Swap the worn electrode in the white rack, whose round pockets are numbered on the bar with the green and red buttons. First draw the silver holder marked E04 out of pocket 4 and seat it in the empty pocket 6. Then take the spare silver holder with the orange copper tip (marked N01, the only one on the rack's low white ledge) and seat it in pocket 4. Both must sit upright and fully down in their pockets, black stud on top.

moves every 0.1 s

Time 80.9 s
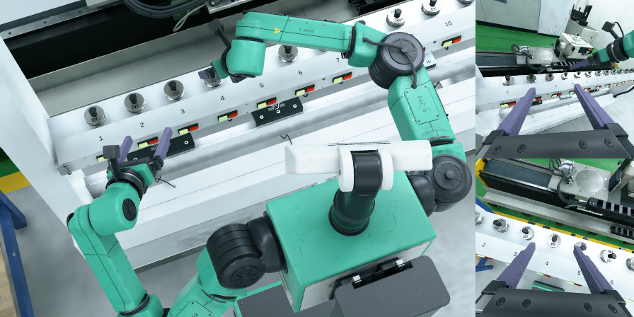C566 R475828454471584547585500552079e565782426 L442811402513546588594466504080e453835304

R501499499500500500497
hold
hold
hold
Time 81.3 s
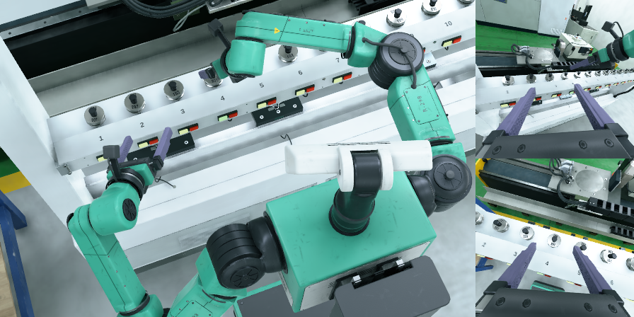C566 R475828454471584547585500552076e565782426 L442811402513546588594466504080e453835304

hold
hold
hold
hold
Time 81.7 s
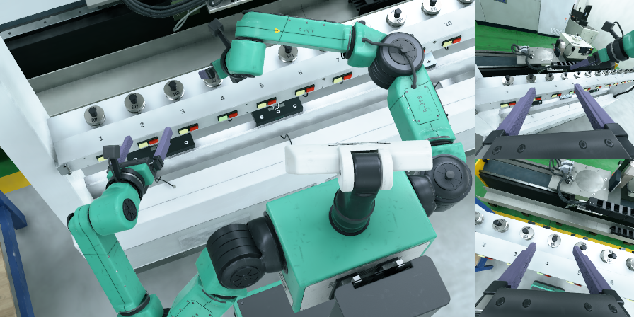C566 R475828454471584547585500552076e565782426 L442811402513546588594466504080e453835304

hold
hold
hold
hold
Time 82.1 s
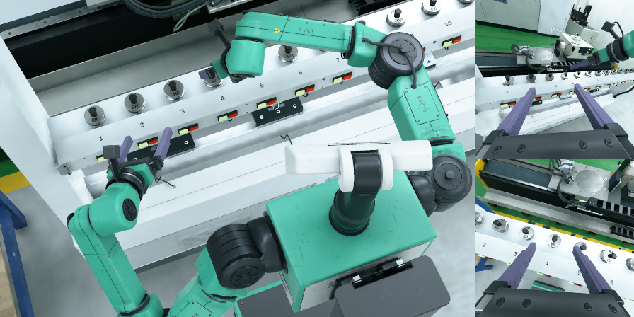C566 R475828454471584547585500552076e565782426 L442811402513546588594466504080e453835304

done
